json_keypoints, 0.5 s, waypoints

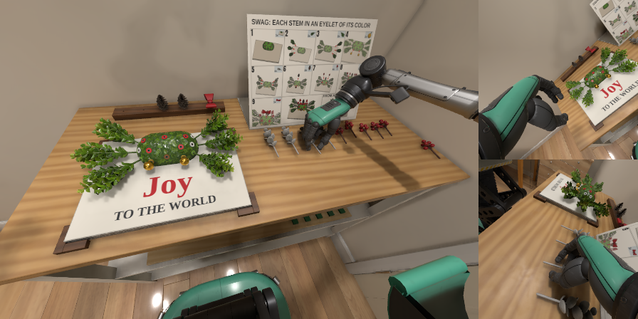R 466 -345 815, -26 2 -96, 7 100 0, 10, tips 16 29 125, 15 65 126, 7 43 75, -10 40 66, -21 39 60. L 324 235 1122, 9 -1 -100, -98 18 -9, 30, tips 15 -25 125, 24 -70 125, 7 -70 125, -10 -41 66, -22 -39 60. Base. Head -14 36. Camera 203 -21 1156, 59 -20 -78, -23 -97 7
{"right": {"points": [498.2, -347.3, 930.9, 465.4, -360.2, 815.2, 467.4, -330.1, 815.2], "thumb": [15.7, 29.0, 124.8], "index": [15.0, 65.2, 125.5], "middle": [6.6, 43.3, 74.5], "ring": [-9.6, 39.9, 66.0], "little": [-21.1, 38.8, 59.6]}, "left": {"points": [313.3, 236.1, 1241.2, 299.9, 240.0, 1119.4, 348.9, 230.8, 1124.0], "thumb": [15.2, -24.7, 124.8], "index": [23.7, -69.8, 125.3], "middle": [6.6, -69.7, 124.8], "ring": [-10.1, -40.5, 66.0], "little": [-21.6, -39.3, 59.6]}, "base": [0.0, 0.0, 0.000], "head": [-0.246, 0.629]}

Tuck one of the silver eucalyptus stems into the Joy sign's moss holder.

{"right": {"points": [497.7, -347.6, 937.3, 465.1, -356.2, 821.5, 466.7, -333.8, 821.6], "thumb": [14.8, 34.3, 124.6], "index": [16.0, 59.2, 125.6], "middle": [6.6, 43.4, 74.7], "little": [-20.9, 38.8, 59.1]}, "left": {"points": [313.5, 235.6, 1241.3, 300.2, 239.5, 1119.4, 349.8, 230.4, 1124.2], "thumb": [15.1, -24.7, 124.8], "middle": [6.6, -70.2, 124.8], "ring": [-10.1, -40.5, 66.1], "little": [-21.5, -38.7, 59.5]}, "base": [0.1, -0.3, 0.000], "head": [-0.247, 0.629]}
